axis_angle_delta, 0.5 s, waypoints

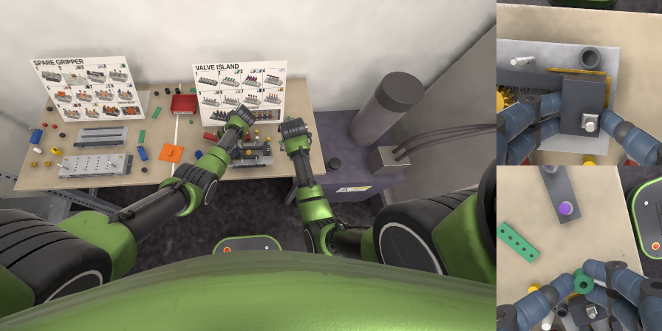R 535 -198 129, -1 0 -100, -97 26 1, 6, tips 0 -11 145, 12 11 146, -12 11 146. L 551 40 75, -9 -4 -100, 3 100 -4, 27, tips 0 24 145, 12 -21 146, -12 -21 146. Base. Head -4 67. Camera 92 -6 965, 39 -3 -92, -7 -100 0

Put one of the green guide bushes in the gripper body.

right position: 0.1 0.0 0.0; gripper: 0.0; thumb: 0.0 1.1 -0.4; index: 0.0 -0.9 -0.4; middle: 0.0 -0.9 -0.4
left position: 0.1 0.2 -0.2; rotation: -0.62 -0.30 0.73 1.0; gripper: 1.3; thumb: 0.0 -0.7 -0.2; index: 0.0 0.7 -0.2; middle: 0.0 0.7 -0.2
base: 0.0 0.0 0.0
